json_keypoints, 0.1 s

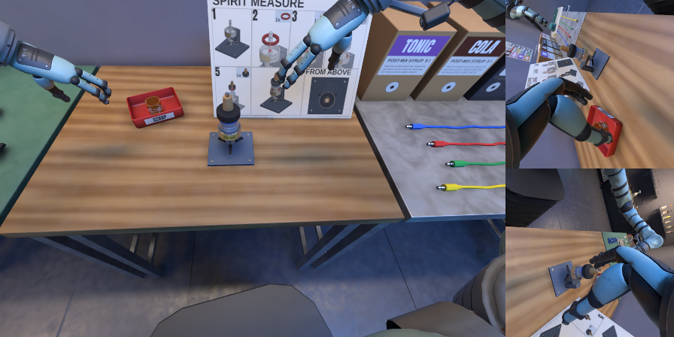R 463 -208 243, 29 2 -96, -24 97 -5, 81, tips 12 -11 103, 18 89 104, 3 90 106. L 585 211 164, 33 -2 -94, 16 99 4, 62, tips 13 -2 105, 18 -77 106, 4 -76 105. Base. Camera 149 -20 453, 55 -17 -82, -24 -97 4
{"right": {"points": [429.0, -210.9, 358.1, 475.7, -257.1, 245.8, 451.3, -159.7, 240.5], "thumb": [12.3, -10.7, 103.1], "index": [17.8, 88.8, 104.4], "middle": [3.4, 89.6, 105.6]}, "left": {"points": [545.1, 213.0, 276.8, 591.8, 251.0, 165.2, 578.7, 170.6, 162.2], "thumb": [13.0, -2.2, 104.8], "index": [17.6, -76.6, 105.5], "middle": [3.5, -76.0, 105.1]}, "base": [0.0, 0.0, 0.000]}

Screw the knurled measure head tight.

{"done": true}
